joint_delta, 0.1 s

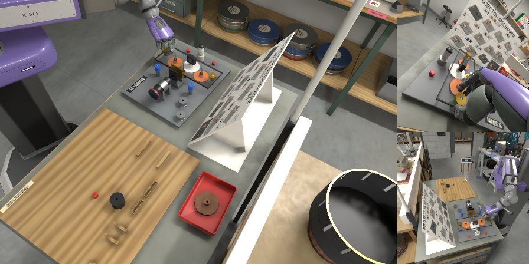R joints -80 86 86 -36 -77 77, 250 589 64, 0 -1 -100, 99 15 -1, 29, tips 14 26 121, 24 70 122, 6 69 122, -8 28 68, -17 30 59. Torso joints 662. Base. Camera 1033 111 842, -42 37 -83, 59 80 6

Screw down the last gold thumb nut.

R542496455608692178513t501493501i500505500m500505500r500501503l500500505 B500500500
